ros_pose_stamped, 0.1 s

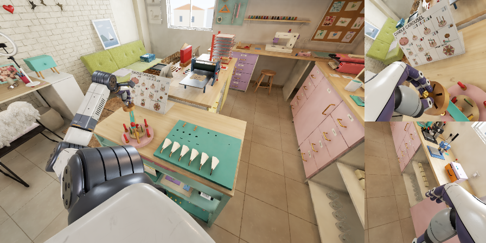R 514 -136 423, 0 0 -100, 96 -29 0, 96, tips 15 -12 123, 21 106 124, 4 106 125, -13 107 122, -28 104 102. L 263 762 287, 1 5 -100, -61 -79 -4, 7, tips 15 -35 124, 24 -57 124, 6 -58 125, -10 -43 56, -22 -41 51. Head 51 42. Camera 103 65 721, 47 58 -67, 77 -63 0
right_pose: {position: {x: 0.5141, y: -0.1365, z: 0.4227}, orientation: {x: 0.805, y: 0.594, z: 0.001, w: 0.001}}
right_gripper: {position: 0.0960}
right_thumb: {thumb_x: 0.0150, thumb_y: -0.0119, thumb_z: 0.1231}
right_index: {index_x: 0.0211, index_y: 0.1056, index_z: 0.1242}
right_middle: {middle_x: 0.0040, middle_y: 0.1062, middle_z: 0.1253}
right_ring: {ring_x: -0.0125, ring_y: 0.1067, ring_z: 0.1216}
right_little: {little_x: -0.0281, little_y: 0.1044, little_z: 0.1022}
left_pose: {position: {x: 0.2628, y: 0.7624, z: 0.2870}, orientation: {x: -0.946, y: 0.325, z: 0.003, w: 0.024}}
left_gripper: {position: 0.0071}
left_thumb: {thumb_x: 0.0151, thumb_y: -0.0354, thumb_z: 0.1239}
left_index: {index_x: 0.0235, index_y: -0.0570, index_z: 0.1244}
left_middle: {middle_x: 0.0059, middle_y: -0.0579, middle_z: 0.1253}
left_ring: {ring_x: -0.0101, ring_y: -0.0433, ring_z: 0.0557}
left_little: {little_x: -0.0219, little_y: -0.0415, little_z: 0.0511}
head: {pan: 0.886, tilt: 0.733}

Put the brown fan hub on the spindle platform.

right_pose: {position: {x: 0.5142, y: -0.1367, z: 0.4226}, orientation: {x: 0.805, y: 0.594, z: 0.001, w: 0.001}}
left_pose: {position: {x: 0.2622, y: 0.7615, z: 0.2818}, orientation: {x: -0.946, y: 0.324, z: 0.003, w: 0.024}}
left_gripper: {position: 0.0000}
left_thumb: {thumb_x: 0.0136, thumb_y: -0.0474, thumb_z: 0.1198}
left_index: {index_x: 0.0227, index_y: -0.0540, index_z: 0.1234}
left_middle: {middle_x: 0.0056, middle_y: -0.0478, middle_z: 0.1202}
left_ring: {ring_x: -0.0102, ring_y: -0.0436, ring_z: 0.0554}
left_little: {little_x: -0.0215, little_y: -0.0415, little_z: 0.0511}
